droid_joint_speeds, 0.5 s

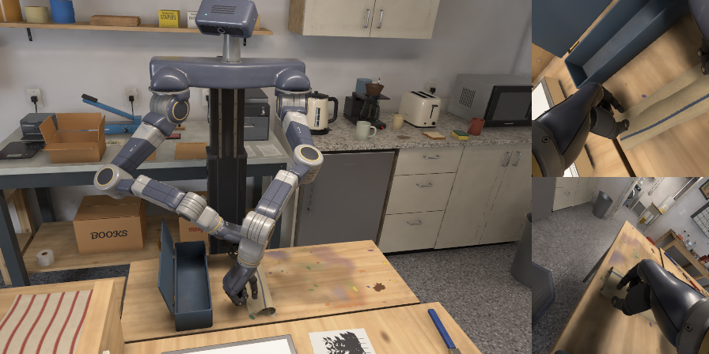R joints 50 47 -97 94 80 -56 -52, 387 -22 35, 0 13 -99, 2 99 13, 7, tips 15 31 124, 15 62 126, 6 44 74, -10 40 65, -22 40 58. L joints -11 71 -78 24 82 -71 -58, 580 -23 36, 1 42 -91, 1 91 42, 7, tips 15 -31 124, 15 -62 126, 6 -43 72, -10 -41 64, -22 -40 58. Torso joints 664. Base. Camera 1335 -173 777, -87 21 -44, 21 98 5

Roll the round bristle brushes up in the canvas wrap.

[0.17, 0.22, 0.18, 0.20, 0.23, -0.27, 0.03, 0.93, 0.000, 0.000, 0.000, 0.000, 0.000, 0.000, 0.000, 0.000, 0.000, 0.000, 0.000, 0.000, 0.000, -0.002, 0.002, 0.24, 0.04, 0.01, 0.46, 0.00, -0.09, 0.21, 0.86, 0.000, 0.010, 0.000, 0.000, -0.009, 0.001, 0.000, 0.000, 0.003, 0.000, 0.000, 0.002, 0.001, 0.002, 0.004, -0.002, 0.000, 0.000, 0.000]
